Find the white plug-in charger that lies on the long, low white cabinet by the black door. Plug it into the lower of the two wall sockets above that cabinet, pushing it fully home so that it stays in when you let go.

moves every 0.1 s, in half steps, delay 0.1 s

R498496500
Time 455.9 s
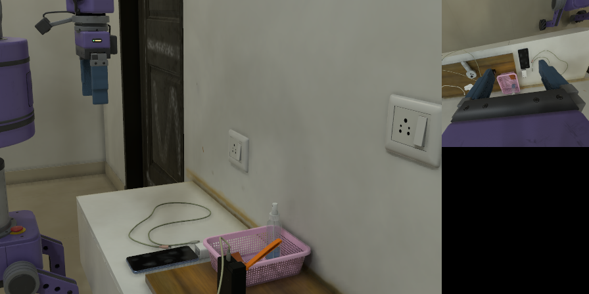C515 R439546502500600499458501591094e410436521

R500498500
R506506501496502499500
R518520501492502497500
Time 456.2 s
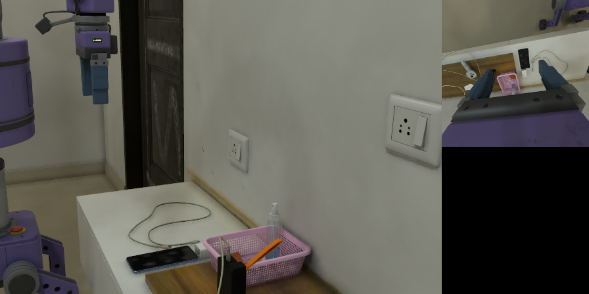C515 R439547502500600499458501591094e411436521

R531534506487502496500e535530515
R544546514485504492500e544540524
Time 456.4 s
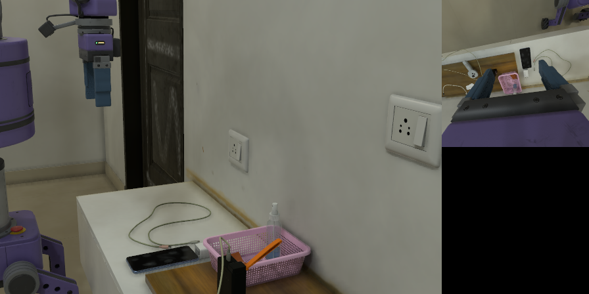C515 R442550502501600495459505591094e414439523

R560556525482502488500e554548535
R573564540484500484500e559558544
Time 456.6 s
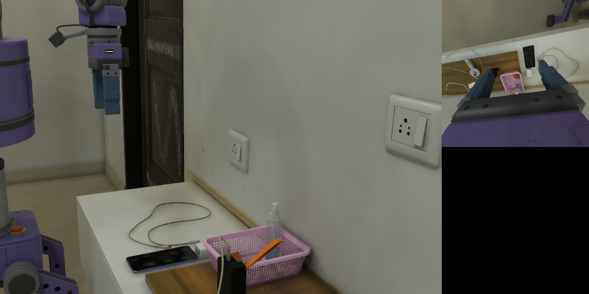C515 R448556503504599489461511591094e420444527

R584570562489500477500e562564553
R584578587496498474500e561570560
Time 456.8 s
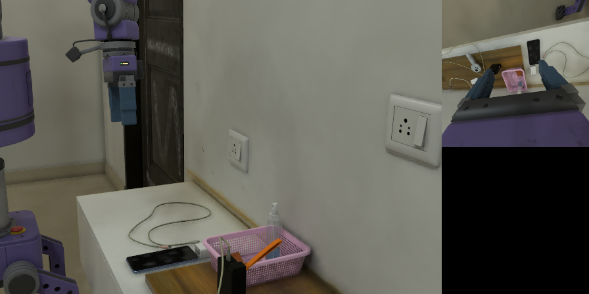C515 R457563508510598483462519590094e427451533

R581578613504494471500e558572566
R573578637512492472500e550572567
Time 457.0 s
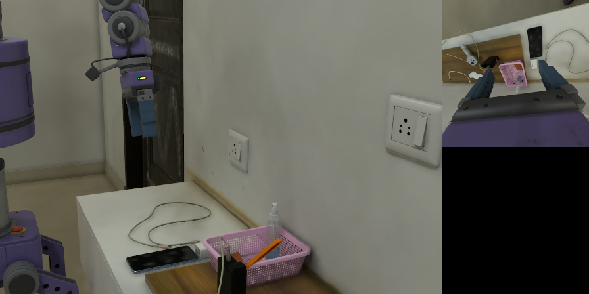C515 R466572518519597483463523590094e434459540

R557574651519492475500e540574567
R541564658525492478500
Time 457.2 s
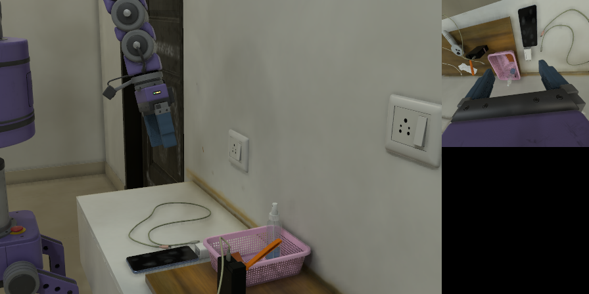C515 R474581534528595489462522590094e439466549

R521558655530492483500
R505548643530494487500
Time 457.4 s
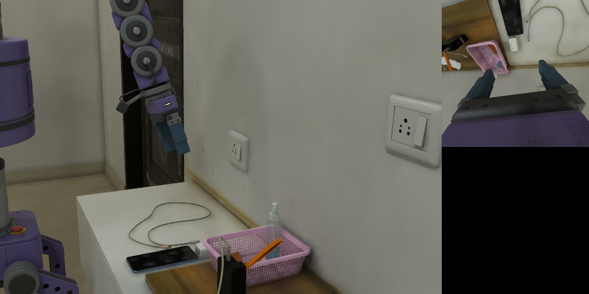C515 R478589551534594498461516591094e441473553

R492536621527494492500
R485522591522496497500
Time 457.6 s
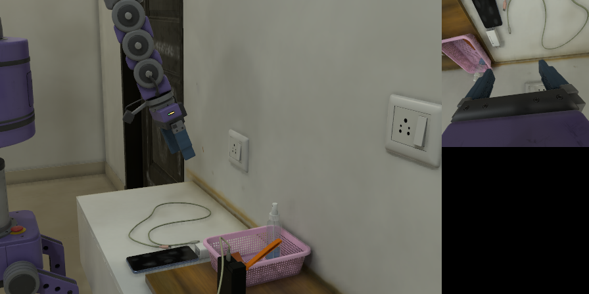C515 R479594565538592508460508591094e439479554

R486512555514498498500
R492502525
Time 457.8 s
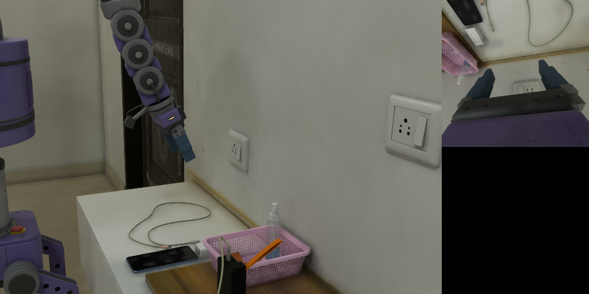C515 R477596573538591515459502591094e438481555

Re537492535
hold
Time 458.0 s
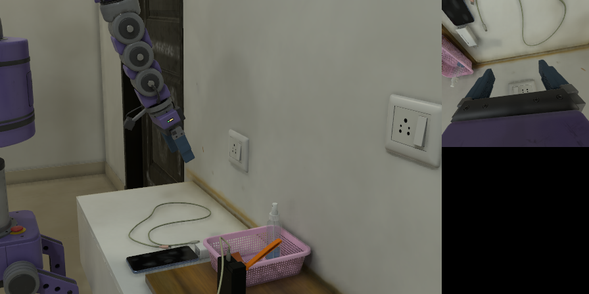C515 R477596575539591516459501591094e440481557

hold
hold
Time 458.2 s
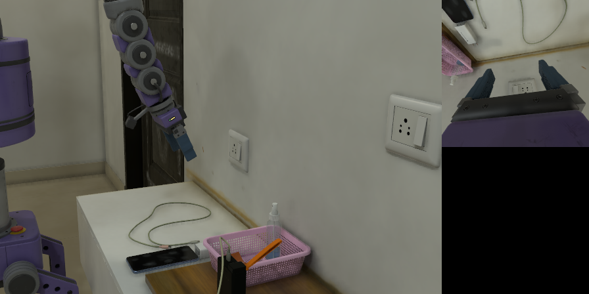C515 R478596575539591516458501591094e443480560

B499493499
B496480499
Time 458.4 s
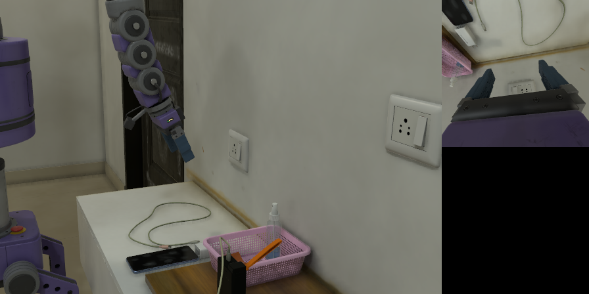C515 R477596575539591517458501591094e443480559

B493465498
B490452498
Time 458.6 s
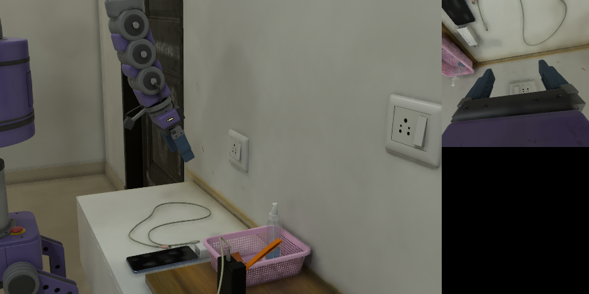C515 R478596571539591516458502591094e444480551

B489445498
B489444498
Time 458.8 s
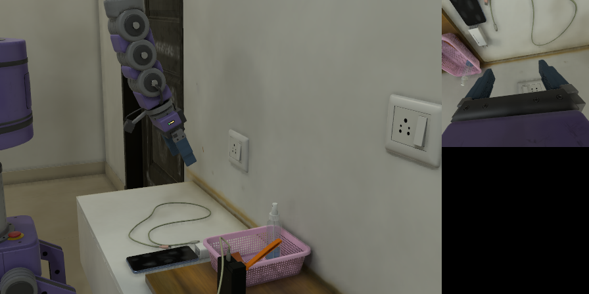C515 R480596558539591516459501591094e447481538

B490447497
B491455497
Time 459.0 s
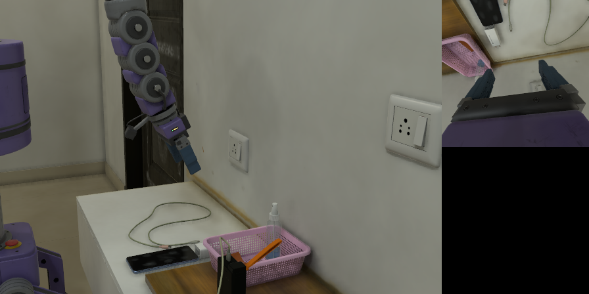C515 R484597544539591517459501591094e450480526

B493466498
B496480499
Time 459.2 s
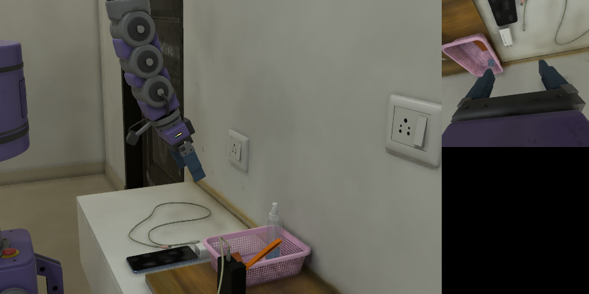C515 R486597534539591517459500591094e452480519

hold
hold
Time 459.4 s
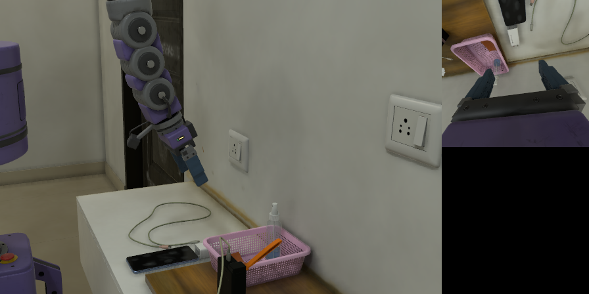C515 R487597530539591517460500591094e453480518

hold
hold
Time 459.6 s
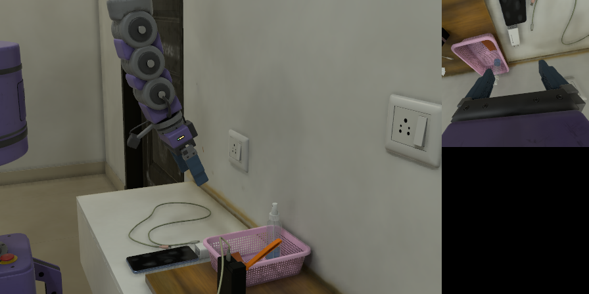C515 R487596532539591516459501591094e452479518

hold
B500500500
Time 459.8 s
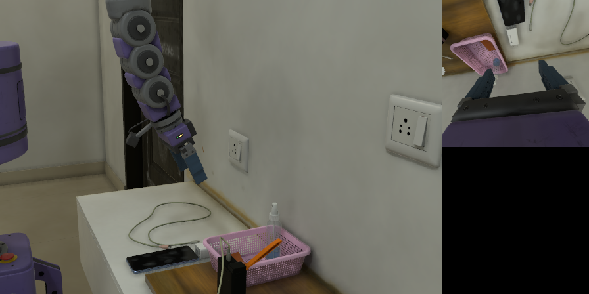C515 R487596532539591516460501591094e452480517

R498504498
R496514501
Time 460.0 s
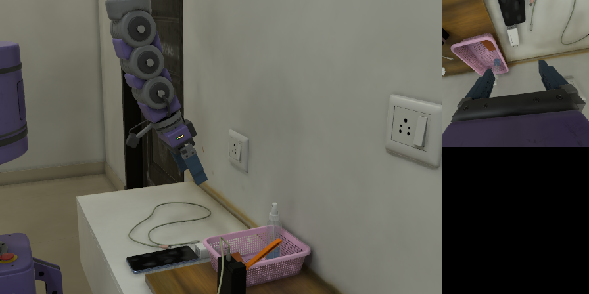C515 R487597532539591516460501591094e452481517

R498520502e502522500
R498512502
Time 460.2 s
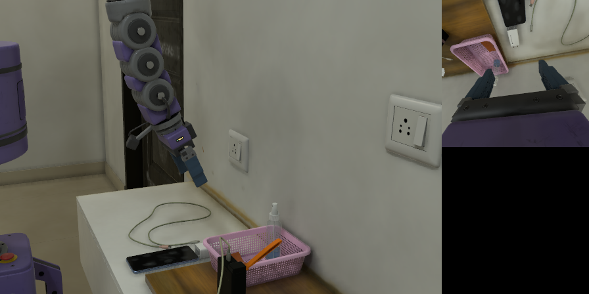C515 R487599532539591516460501591094e453483517

hold
hold
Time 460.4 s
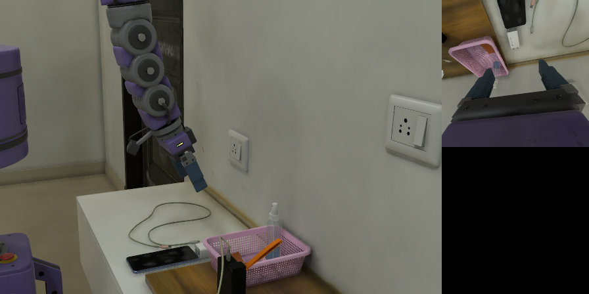C515 R487600532539591516460501591094e452484518

R498498500
hold
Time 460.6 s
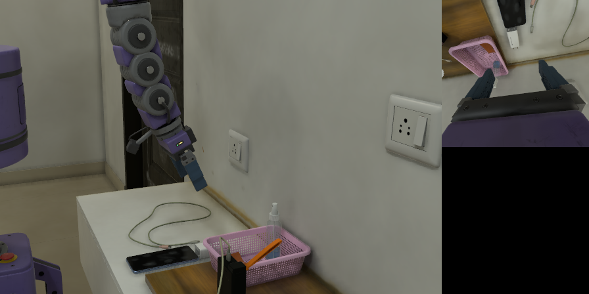C515 R487600532539591516460501591094e453484517

R498496500500500500470
R500512502
R503538504
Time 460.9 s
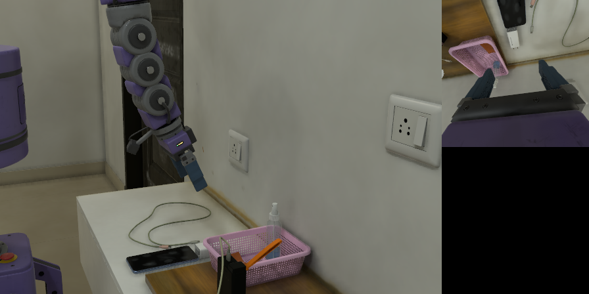C515 R487600532539591516460501591094e453484517

R505560505
R509574505
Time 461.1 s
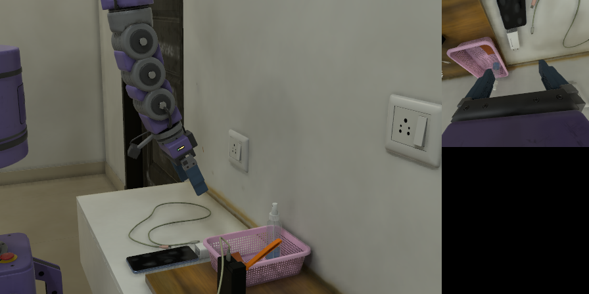C515 R487606532538591516460501591093e454491518

R511580504
R509580505
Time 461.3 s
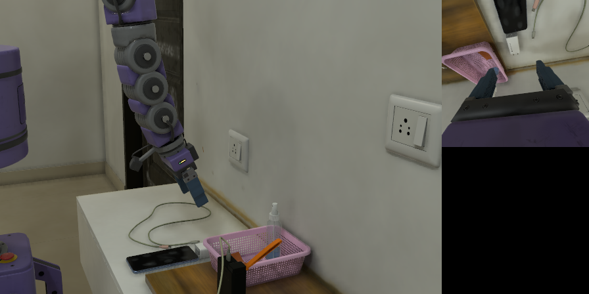C515 R489615533538591517459500591076e456500520

R508570503
R508558503
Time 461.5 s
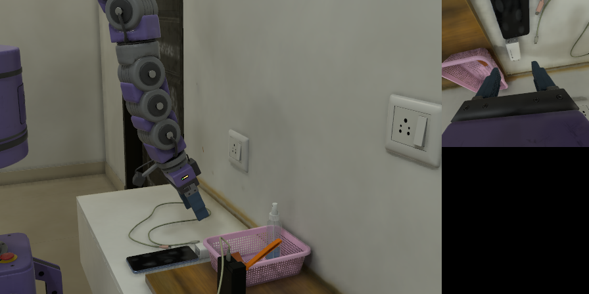C515 R490624533538591517459500591064e457509521

R505536503
R502512502500500498500
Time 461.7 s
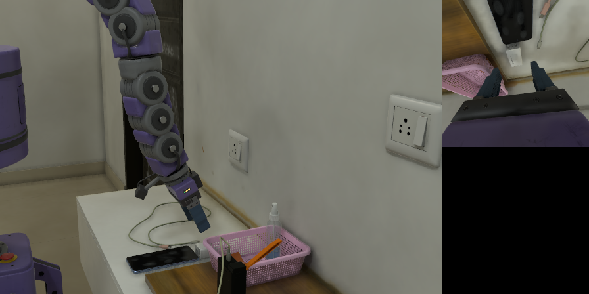C515 R490630534538591517459500591064e458514522

hold
hold
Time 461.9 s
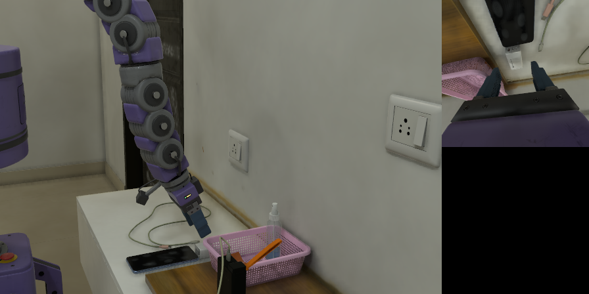C515 R491631534538591517459501591064e458514522

hold
R498498500
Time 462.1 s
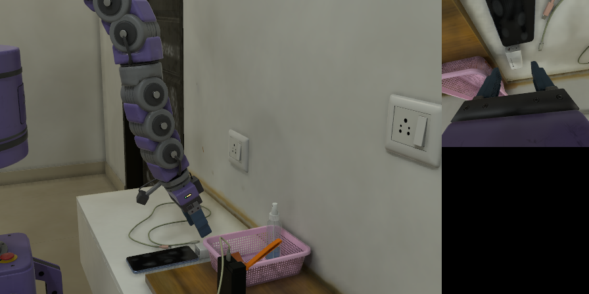C515 R491631534538591517459501591064e458514522

hold
R496494499
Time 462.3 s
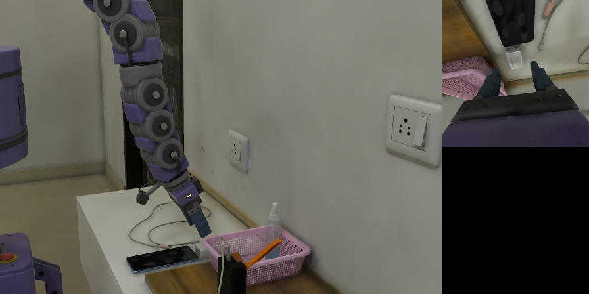C515 R491631534538591517459501591064e458514522

hold
R498496500
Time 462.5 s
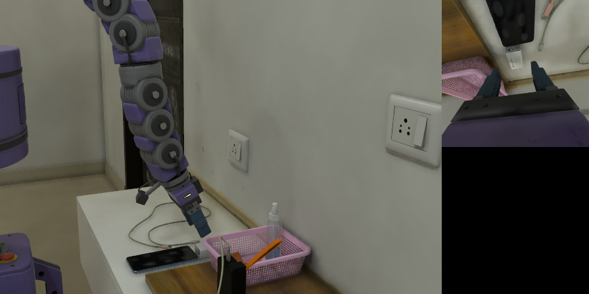C515 R490630533539591517459501591064e457514522

hold
hold
R505510503
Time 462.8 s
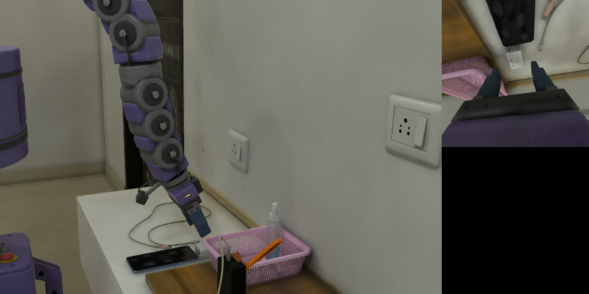C515 R490631533538591517459501591064e457514522

R511526506
R513536506
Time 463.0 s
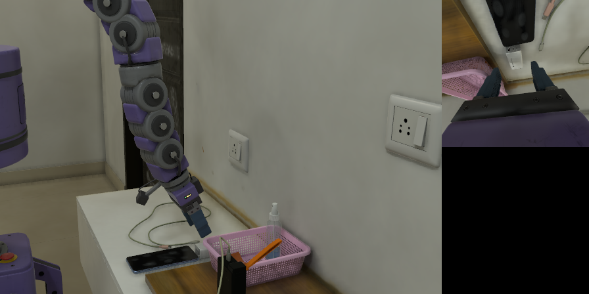C515 R491633534538591516459501591064e458517523

R515540508
R519542507
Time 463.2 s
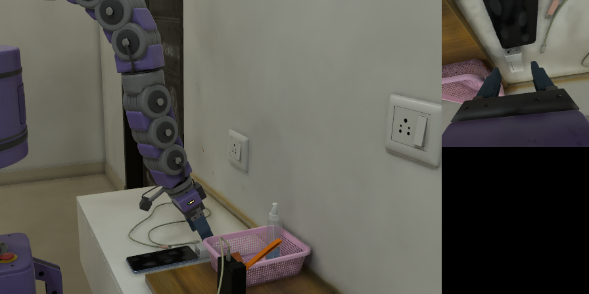C515 R493637534538591517459501591064e458522523

R517540508
R515532506
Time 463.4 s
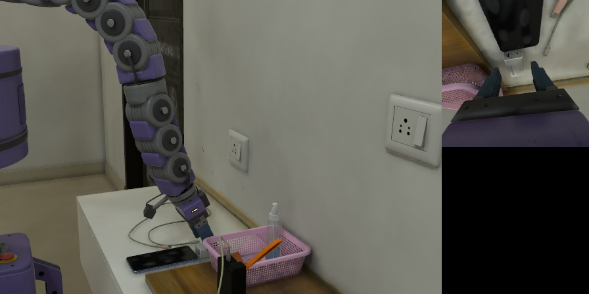C515 R495642535538591517459500591064e458528523

R509522507
R507508505
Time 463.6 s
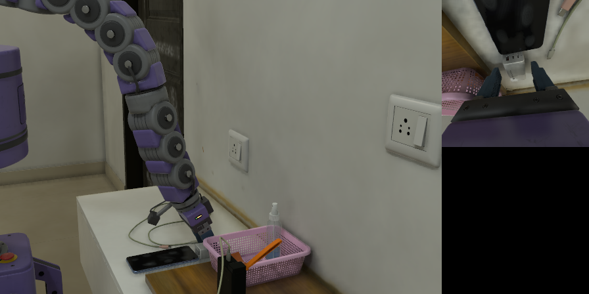C515 R497646536538591517459500591064e458531523

hold
hold
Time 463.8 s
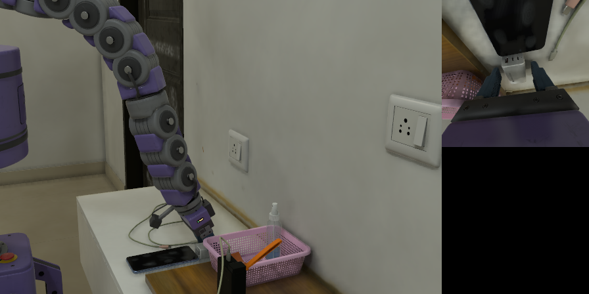C515 R498647537538591517459501591064e458532523

hold
hold
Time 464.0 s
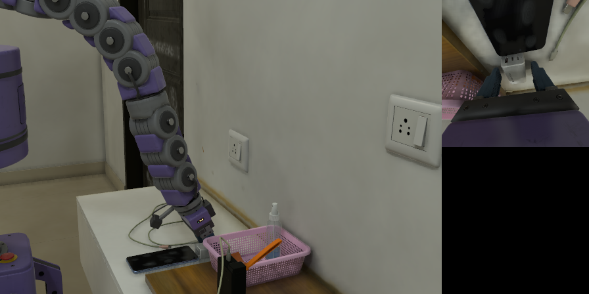C515 R498647536538591517459501591064e458532523

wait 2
R496496503
hold
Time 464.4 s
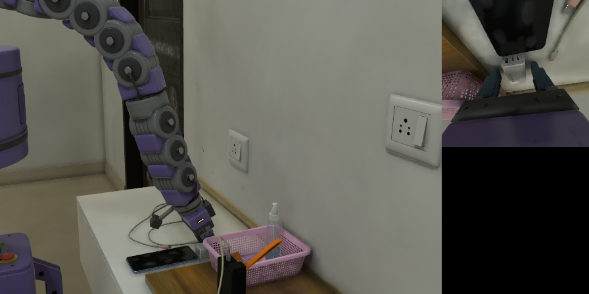C515 R498647536538591517459501591064e458532524

hold
hold
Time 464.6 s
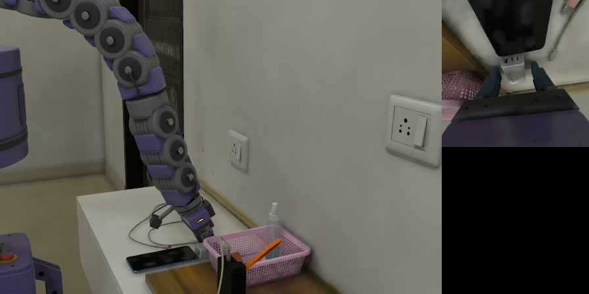C515 R497647537538591517459501591064e458532524

R498496500500500498460
R498496500500500498460
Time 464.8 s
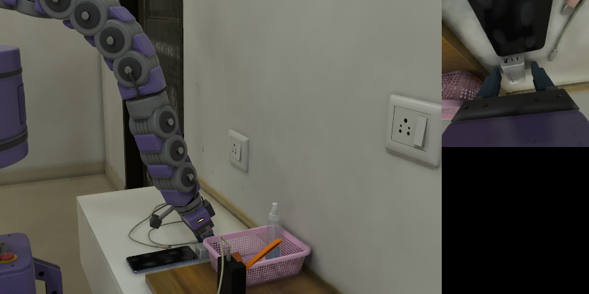C515 R497647536539591516459501591059e458532524

R498496502500500500460
R498494500500500500460
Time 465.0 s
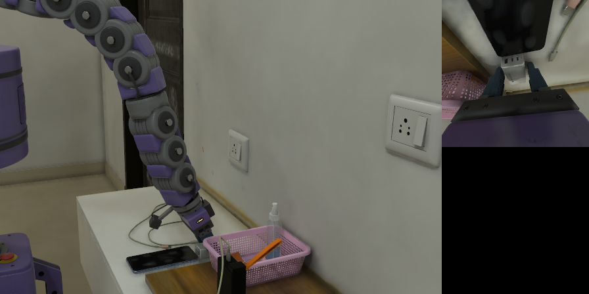C515 R497647537539591516459501591041e458532524

R498496500500500500460
hold
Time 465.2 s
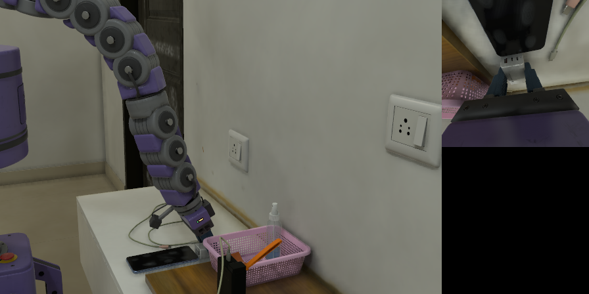C515 R497647536539591516459501591038e458532524

hold
hold
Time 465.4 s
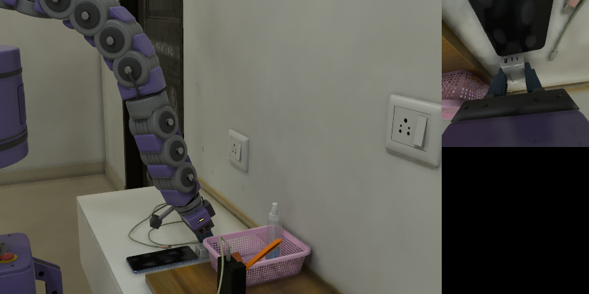C515 R498647536539591517459501591037e458532524

R496474501
R496452503
